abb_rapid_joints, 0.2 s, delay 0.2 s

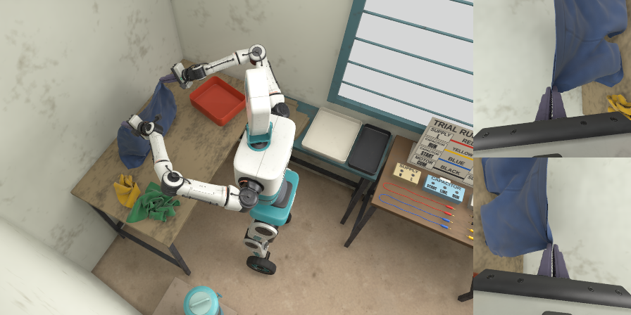R joints -53 130 51 95 56 -36 -12, 709 -305 1183, 89 2 -46, 46 -16 87, 4. L joints 109 16 -106 72 -124 44 -19, 759 25 1186, 87 -21 -46, -46 2 -89, 3. Torso joints 404. Base. Camera -177 820 2596, 21 -48 -85, -94 -33 -4
T_ROB_R: MoveAbsJ [-52.8,130.4,51.1,94.9,55.8,-36.1,-11.8], vmax, fine, tool0;
T_ROB_R: g_MoveTo 3.8;
T_ROB_L: MoveAbsJ [108.7,15.5,-106.4,71.7,-123.9,43.8,-19.1], vmax, fine, tool0;
T_ROB_L: g_MoveTo 3.3;
Set_torso [404.4];
Set_base [0.0,0.0,0.0];

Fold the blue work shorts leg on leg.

T_ROB_R: MoveAbsJ [-49.9,125.9,47.6,107.3,57.4,-42.7,-10.1], vmax, fine, tool0;
T_ROB_R: g_MoveTo 0.0;
T_ROB_L: MoveAbsJ [109.4,20.9,-107.9,86.2,-122.0,50.7,-14.6], vmax, fine, tool0;
T_ROB_L: g_MoveTo 0.0;
Set_torso [405.9];
